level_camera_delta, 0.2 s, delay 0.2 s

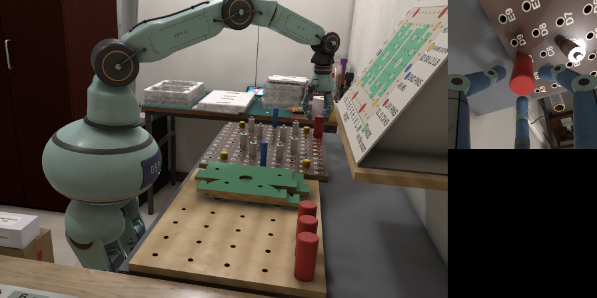R 349 337 1386, 4 100 0, -42 2 91, 48, tips 0 -32 146, 27 16 146, -28 16 146. Base. Camera 1311, 1 32 95, 100 -3 0

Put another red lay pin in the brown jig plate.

R466469434500500500501t500501499i500500500m500500500
